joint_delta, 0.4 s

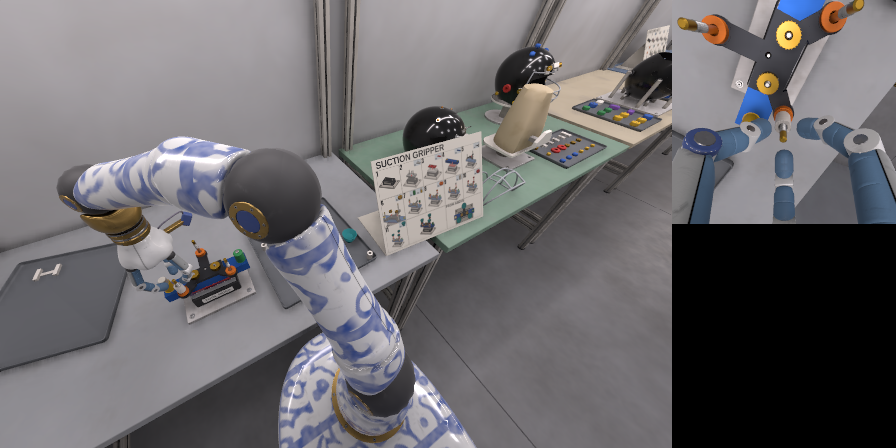R joints -19 23 22 87 -9 71 -132, 446 280 167, 0 0 -100, -100 9 0, 28, tips 0 -22 147, 19 11 146, -19 11 146. Torso joints 513. Base. Head -30 47. Camera 9 111 657, 59 -34 -73, -50 -87 0

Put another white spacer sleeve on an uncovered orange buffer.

R565481487487513527431501t500500500i500500500m500500500
